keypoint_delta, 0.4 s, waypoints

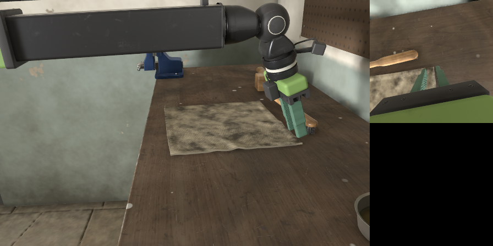R 249 300 649, 33 94 10, 17 4 -98, 28. Camera 1227, -2 39 92, 100 4 0

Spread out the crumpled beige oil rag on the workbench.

R501468501
